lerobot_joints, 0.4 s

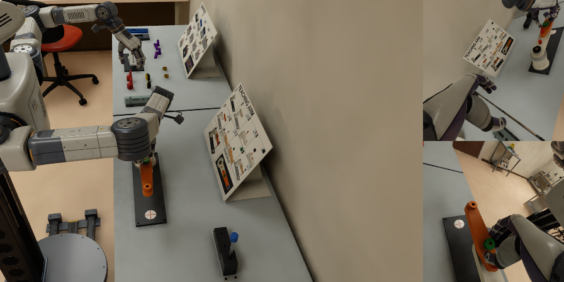R joints 95 8 -106 83 117 -106 -145, 444 -38 180, 0 0 -100, -77 -64 0, 34, tips 15 22 124, 24 71 125, 7 72 125, -10 40 66, -21 40 59. L joints 88 98 -75 116 107 -66 -18, 422 410 305, 0 0 -100, -82 58 0, 65, tips 15 -7 125, 24 -87 126, 7 -87 126, -10 -41 66, -22 -39 60. Torso joints 730. Base. Camera 430 -1038 1119, 18 73 -65, 98 -20 6
{"right_j1.pos": 94.9, "right_j2.pos": 7.8, "right_j3.pos": -106.2, "right_j4.pos": 83.2, "right_j5.pos": 117.4, "right_j6.pos": -106.2, "right_j7.pos": -145.5, "right_grip.pos": 36, "right_thumb_x.pos": 15.3, "right_thumb_y.pos": 22.0, "right_thumb_z.pos": 124.3, "right_index_x.pos": 23.6, "right_index_y.pos": 71.0, "right_index_z.pos": 125.1, "right_middle_x.pos": 6.5, "right_middle_y.pos": 71.8, "right_middle_z.pos": 125.1, "right_ring_x.pos": -9.5, "right_ring_y.pos": 39.8, "right_ring_z.pos": 65.7, "right_little_x.pos": -20.9, "right_little_y.pos": 39.5, "right_little_z.pos": 59.3, "left_j1.pos": 87.7, "left_j2.pos": 98.1, "left_j3.pos": -75.2, "left_j4.pos": 116.2, "left_j5.pos": 106.8, "left_j6.pos": -65.6, "left_j7.pos": -17.7, "left_grip.pos": 67, "left_thumb_x.pos": 15.3, "left_thumb_y.pos": -7.0, "left_thumb_z.pos": 124.6, "left_index_x.pos": 24.0, "left_index_y.pos": -86.6, "left_index_z.pos": 125.6, "left_middle_x.pos": 6.7, "left_middle_y.pos": -86.6, "left_middle_z.pos": 125.5, "left_ring_x.pos": -9.8, "left_ring_y.pos": -40.7, "left_ring_z.pos": 65.6, "left_little_x.pos": -21.6, "left_little_y.pos": -39.1, "left_little_z.pos": 59.7, "t1.pos": 730.1, "forward.pos": 0.0, "left.pos": 0.0, "turn_left.pos": 0.0}

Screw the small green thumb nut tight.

{"right_j1.pos": 94.3, "right_j2.pos": 7.9, "right_j3.pos": -106.4, "right_j4.pos": 83.2, "right_j5.pos": 116.8, "right_j6.pos": -105.8, "right_j7.pos": -145.6, "right_grip.pos": 21, "right_thumb_x.pos": 15.4, "right_thumb_y.pos": 29.7, "right_thumb_z.pos": 124.3, "right_index_x.pos": 23.6, "right_index_y.pos": 64.1, "right_index_z.pos": 125.1, "right_middle_x.pos": 6.5, "right_middle_y.pos": 63.1, "right_middle_z.pos": 125.1, "right_ring_x.pos": -9.5, "right_ring_y.pos": 39.8, "right_ring_z.pos": 65.7, "right_little_x.pos": -21.6, "right_little_y.pos": 39.5, "right_little_z.pos": 58.7, "left_j1.pos": 87.7, "left_j2.pos": 98.2, "left_j3.pos": -75.2, "left_j4.pos": 116.3, "left_j5.pos": 106.8, "left_j6.pos": -65.6, "left_j7.pos": -17.7, "left_grip.pos": 67, "left_thumb_x.pos": 15.5, "left_thumb_y.pos": -7.2, "left_thumb_z.pos": 124.6, "left_index_x.pos": 24.0, "left_index_y.pos": -86.8, "left_index_z.pos": 125.6, "left_middle_x.pos": 6.6, "left_middle_y.pos": -87.5, "left_middle_z.pos": 125.5, "left_ring_x.pos": -9.8, "left_ring_y.pos": -40.6, "left_ring_z.pos": 65.3, "left_little_x.pos": -21.3, "left_little_y.pos": -38.8, "left_little_z.pos": 59.3, "t1.pos": 730.1, "forward.pos": 0.0, "left.pos": 0.1, "turn_left.pos": 0.0}
